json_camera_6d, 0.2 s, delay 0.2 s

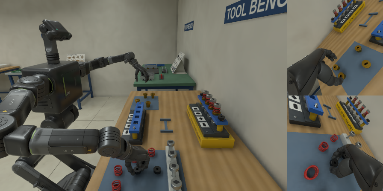R -26 294 626, 4 94 35, 77 -25 59, 24, tips 15 28 124, 24 66 125, 7 67 125, -9 40 58, -21 39 53. L -17 -126 1314, 4 94 34, -93 -9 36, 66, tips 15 -6 124, 24 -87 126, 6 -88 126, -10 -40 66, -21 -39 60. Base. Camera 1359, -4 -94 -35
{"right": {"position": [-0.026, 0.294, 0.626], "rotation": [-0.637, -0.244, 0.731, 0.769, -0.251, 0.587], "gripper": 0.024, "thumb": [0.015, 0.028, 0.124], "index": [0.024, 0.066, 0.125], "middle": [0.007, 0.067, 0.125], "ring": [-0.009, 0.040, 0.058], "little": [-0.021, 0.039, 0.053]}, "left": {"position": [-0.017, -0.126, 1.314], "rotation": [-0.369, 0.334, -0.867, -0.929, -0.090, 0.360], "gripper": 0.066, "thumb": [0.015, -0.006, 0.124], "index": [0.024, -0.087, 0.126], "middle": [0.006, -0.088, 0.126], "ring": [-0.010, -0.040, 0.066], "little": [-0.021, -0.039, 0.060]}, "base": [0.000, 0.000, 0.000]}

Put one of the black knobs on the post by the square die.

{"right": {"position": [-0.029, 0.265, 0.615], "rotation": [-0.637, -0.244, 0.731, 0.770, -0.250, 0.587], "gripper": 0.009, "thumb": [0.017, 0.044, 0.119], "index": [0.023, 0.057, 0.122], "middle": [0.006, 0.059, 0.122], "ring": [-0.010, 0.041, 0.057], "little": [-0.021, 0.040, 0.052]}, "left": {"position": [-0.017, -0.126, 1.314], "rotation": [-0.369, 0.334, -0.867, -0.929, -0.090, 0.360], "gripper": 0.066, "thumb": [0.015, -0.006, 0.124], "index": [0.024, -0.087, 0.126], "middle": [0.006, -0.088, 0.126], "ring": [-0.010, -0.040, 0.066], "little": [-0.021, -0.039, 0.059]}, "base": [0.000, 0.000, 0.000]}
